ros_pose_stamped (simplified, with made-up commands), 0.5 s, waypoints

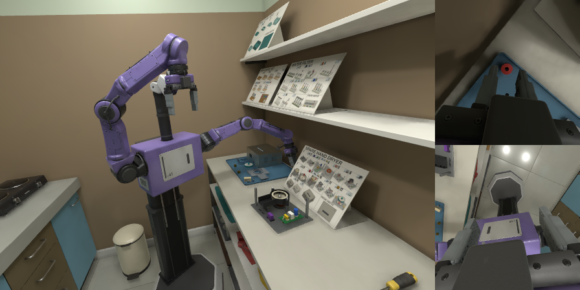R 351 -73 598, 0 0 -100, 0 -100 0, 94. L 393 775 86, 30 0 -95, -1 -100 0, 30. Base. Camera 975 -497 682, -70 65 -30, 70 71 -8
right_pose: {position: {x: 0.3511, y: -0.0734, z: 0.5979}, orientation: {x: -1.000, y: -0.001, z: -0.002, w: 0.001}}
right_gripper: {position: 0.0940}
left_pose: {position: {x: 0.3926, y: 0.7751, z: 0.0856}, orientation: {x: -0.989, y: 0.006, z: -0.151, w: 0.001}}
left_gripper: {position: 0.0303}
base: {forward: 0.0000, left: 0.0000, turn_left: 0.000}

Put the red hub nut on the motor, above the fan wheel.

right_pose: {position: {x: 0.3510, y: -0.0737, z: 0.5979}, orientation: {x: -1.000, y: -0.001, z: -0.003, w: 0.002}}
left_pose: {position: {x: 0.3911, y: 0.7743, z: 0.0261}, orientation: {x: -0.989, y: 0.006, z: -0.151, w: 0.001}}
base: {forward: 0.0000, left: -0.0001, turn_left: 0.000}
